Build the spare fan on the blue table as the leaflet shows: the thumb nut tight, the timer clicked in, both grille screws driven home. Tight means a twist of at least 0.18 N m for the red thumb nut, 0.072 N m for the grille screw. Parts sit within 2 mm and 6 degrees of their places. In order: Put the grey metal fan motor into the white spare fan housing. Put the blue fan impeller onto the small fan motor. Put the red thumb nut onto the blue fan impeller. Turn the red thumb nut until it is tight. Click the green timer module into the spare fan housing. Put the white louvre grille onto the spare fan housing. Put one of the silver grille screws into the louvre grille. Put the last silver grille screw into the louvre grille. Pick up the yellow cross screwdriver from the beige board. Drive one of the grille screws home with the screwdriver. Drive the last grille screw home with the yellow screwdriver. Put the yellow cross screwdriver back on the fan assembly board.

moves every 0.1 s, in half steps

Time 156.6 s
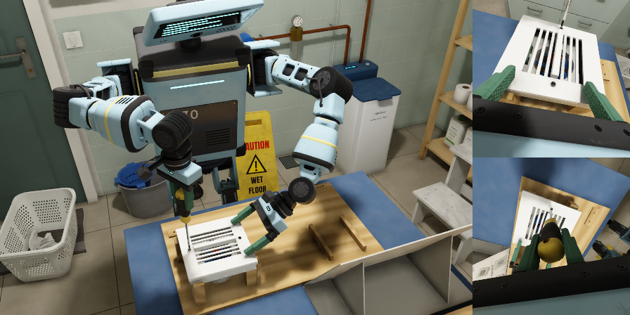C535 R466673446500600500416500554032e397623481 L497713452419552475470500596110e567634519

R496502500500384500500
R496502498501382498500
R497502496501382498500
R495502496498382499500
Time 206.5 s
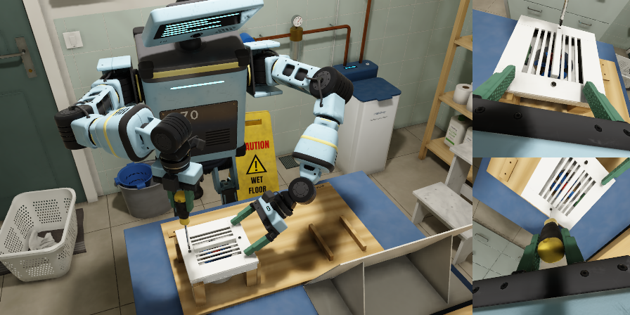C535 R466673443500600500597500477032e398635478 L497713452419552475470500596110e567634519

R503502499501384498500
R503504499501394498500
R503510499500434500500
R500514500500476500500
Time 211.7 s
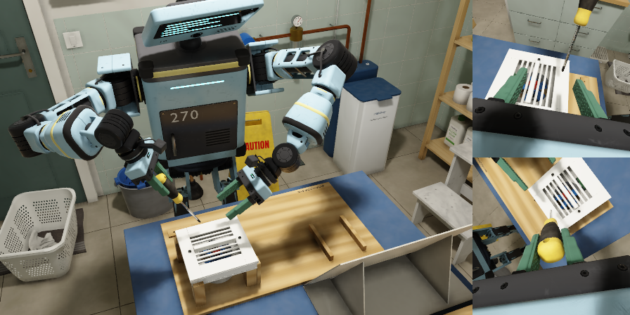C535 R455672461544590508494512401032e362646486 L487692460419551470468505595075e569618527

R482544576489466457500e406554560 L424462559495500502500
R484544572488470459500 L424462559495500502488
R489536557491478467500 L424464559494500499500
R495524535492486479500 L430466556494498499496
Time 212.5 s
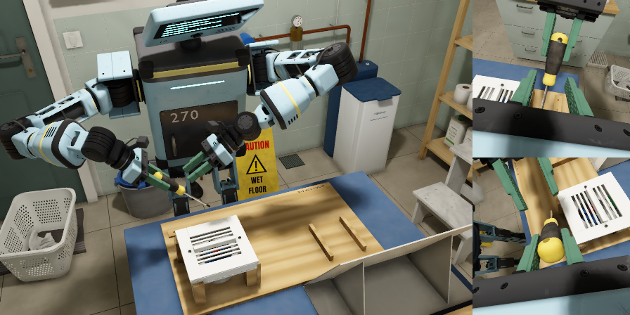C535 R451682478569571514520500402032e342657501 L462679481420549466467512594046e571620527

hold
L500502500
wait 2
R499502502501498498500 L500502500
hold
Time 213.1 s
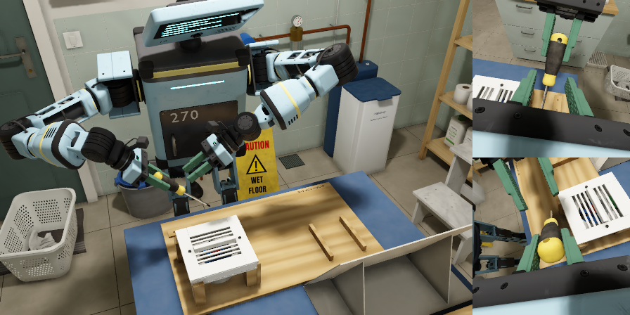C535 R451682478569571515521500402032e342657501 L462679481420548466467512594046e571620527

R500502500500500500500 L498502499
hold
L500502500
hold
L493506497500500500496
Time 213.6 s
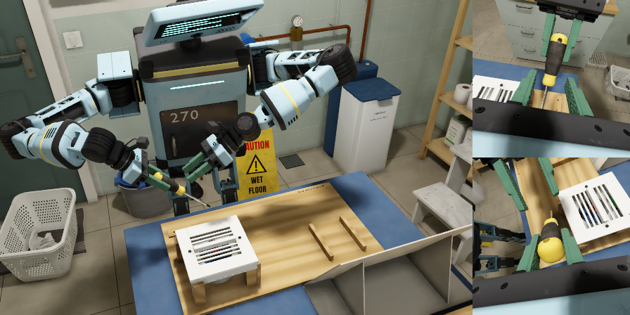C535 R451682478569571515521500402032e342658501 L462679481420548466467512594046e571621527

L477516492497502501500
L462524487
L455528483
L461524484
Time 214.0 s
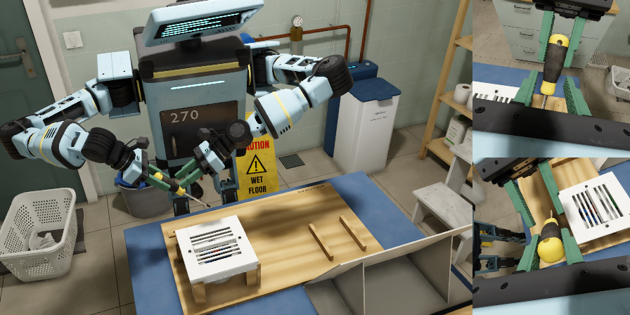C535 R451682478569571515521500402032e342658501 L454684478419548466468513594042e566628521

L472518489
L484510492
hold
hold
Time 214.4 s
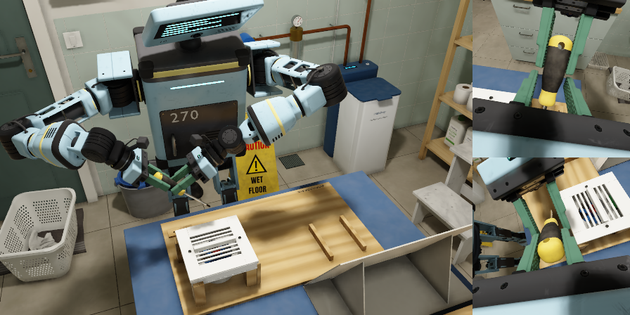C535 R451682478569571515521500402032e342658501 L450686476419548466468513594042e563631518

L500500500500500500460
L500500500500500500460
L500500500500500500465
hold
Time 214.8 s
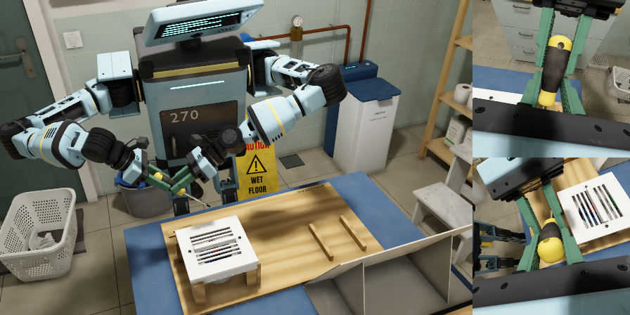C535 R451682478569571515521500402032e342658501 L450686476419548466468513594030e563631518

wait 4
L501498498
hold
hold
hold
R499502502500500500514
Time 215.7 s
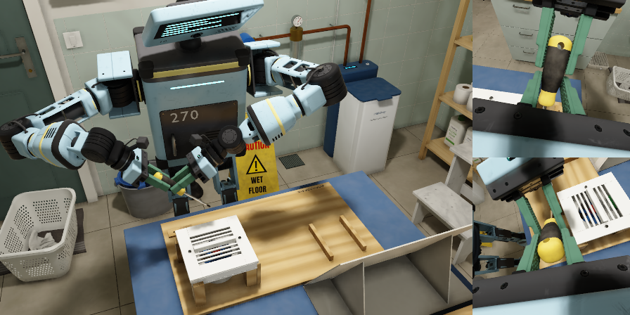C535 R451682478569571514521500402032e342658501 L450686476419548466468513594030e563631518

hold
L503498499500500500500
hold
R492490498 L499500502
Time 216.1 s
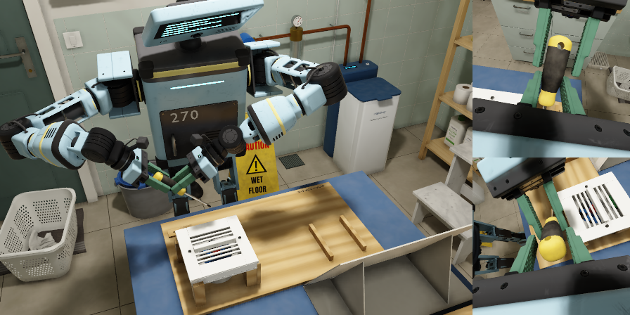C535 R451682478569571514521500402046e342658502 L451686476419548466468513594030e563630518

R478474496
R454460490
R430448485
R424452484 L507508503501498498500
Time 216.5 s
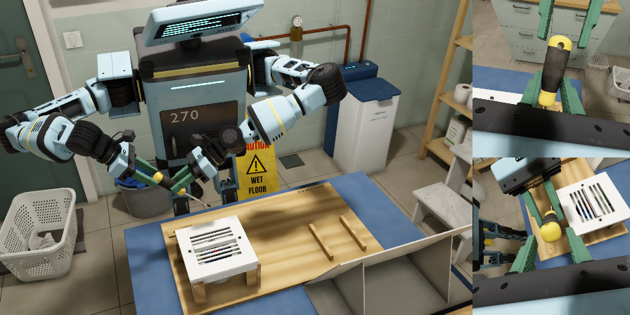C535 R441674476569571514520500402046e337654506 L450686476419548466468513594030e563631518

R435468488 L521518507502494492500
R458484491 L542536513506488483500
R483494494 L564554519510480474500e514480513
L579568526513474468500e513480515
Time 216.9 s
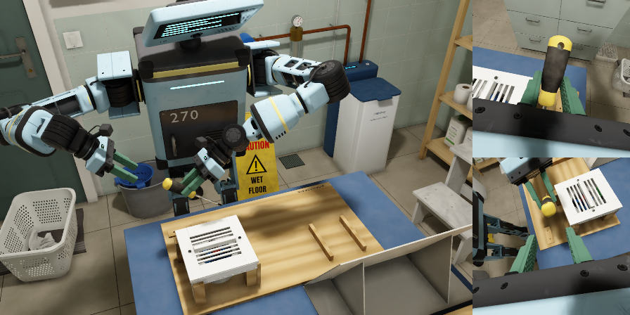C535 R431670474569571514521500402046e333653511 L459694479429558461461513591030e566629520

L584572528513474467500e512482512
L586570529515474467500e505482509
L585574531518474466500e503486504
L585568531518474466500e495488502
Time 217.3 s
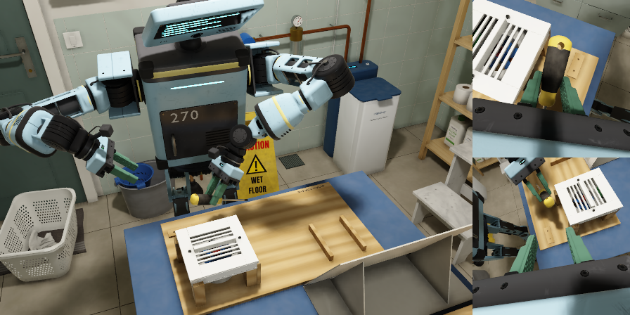C535 R432670474569571514521500402046e334653511 L478709485453577457447515584030e568627522

L586570533520474467500e502506501
L582570532521474470500e510524498
R500502500 L578572532521476474500e512542497
L557568524516482481500e515552496
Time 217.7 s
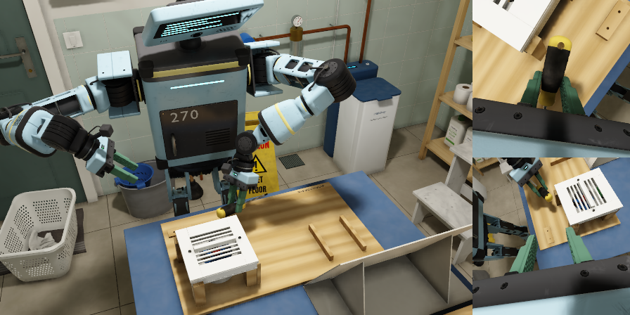C535 R431670474569571514521500402046e334653511 L493723491477590462437516576030e570632522

L532564513508490488500e510560493
L509556504e509566495
L500544500e509556500
L500530500500500500500e504534502
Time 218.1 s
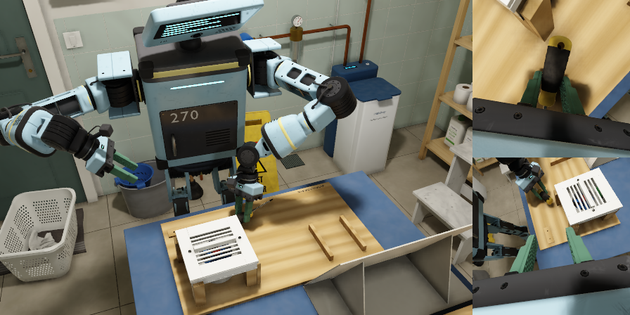C535 R431670474569571514521500402046e333653511 L499737493486593466433517573030e572645521

L500518500
L499510502
hold
hold
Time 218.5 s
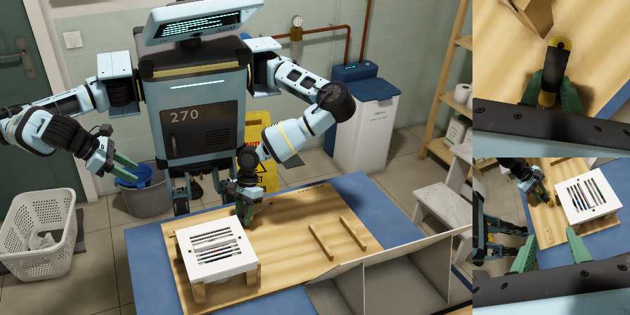C535 R431670474569571514521500402046e333652511 L499740493486593466433517572030e572647522

L500500500500500500515
L500500500500500500510
hold
hold
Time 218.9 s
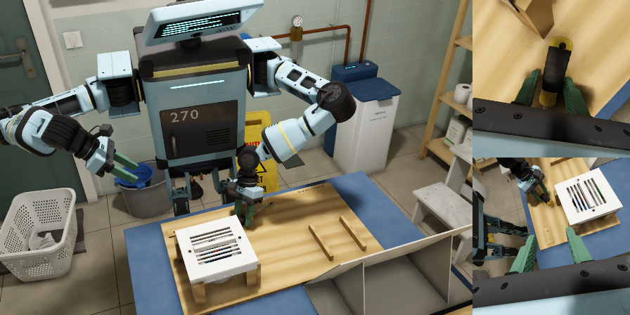C535 R431670474569571514521500402046e333652511 L500740493486593466433517572040e572647522

hold
L501492503
L501482507
L505462513
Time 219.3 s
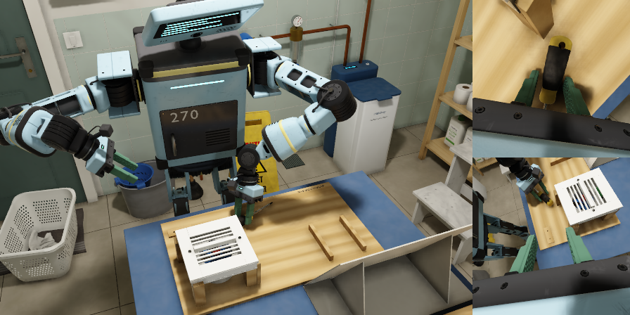C535 R431670474569571514521500402046e333652511 L500738494486593466433517573040e573646522

L508446517
L508428517e514442518
L506414516e514428522
L505406513e515426529
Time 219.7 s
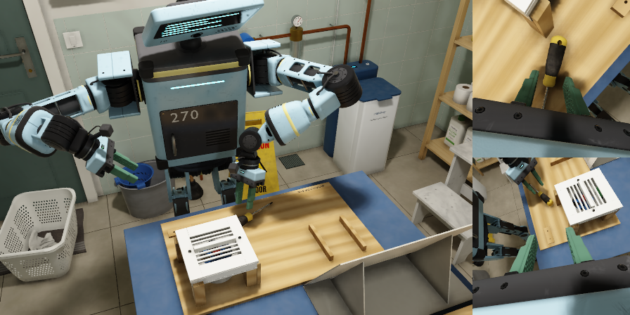C535 R431670474569571514521500402046e333653511 L501725497486593466433517572040e576634526

L505410513e513432533
L504430511e507446528
L504454506
L501478503
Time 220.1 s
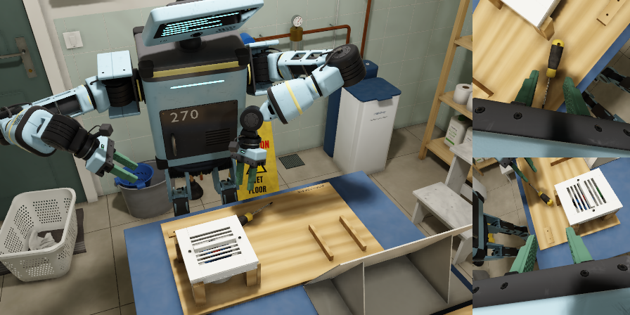C535 R431670474569571514521500402046e333652511 L502707500486593465433517572040e579623532

hold
hold
hold
hold
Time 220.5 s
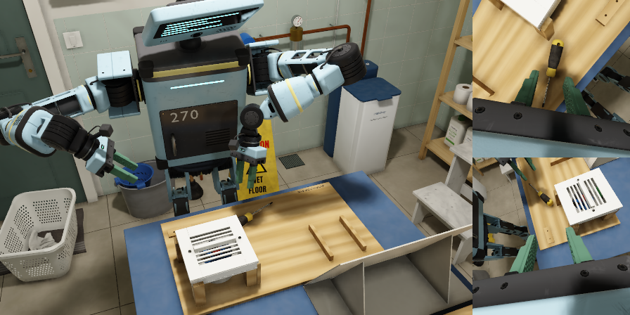C535 R431670474569571514521500402046e333652511 L502706500486593466433517573040e579622533

hold
hold
hold
hold
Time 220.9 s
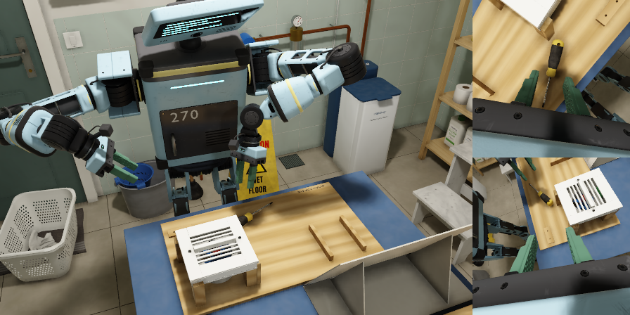C535 R431670474569571514521500402046e333652511 L502706500486593466433517572040e579622533

done
